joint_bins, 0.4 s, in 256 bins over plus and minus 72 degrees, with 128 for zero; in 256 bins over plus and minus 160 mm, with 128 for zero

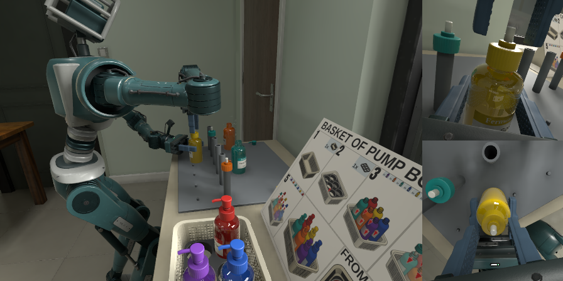R joints 85 62 -79 132 -87 96 118, 335 -218 970, 0 0 -100, -74 -67 0, 40. L joints 41 8 -95 101 -51 -37 -89, 339 -227 895, 52 -86 0, -86 -52 0, 53. Torso joints 378. Base. Camera -114 -1010 1241, 52 78 -34, 82 -57 -4

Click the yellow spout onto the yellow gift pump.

130 134 133 125 133 132 94 93 128 128 128 128 128 128 128 102 128 128 128 128
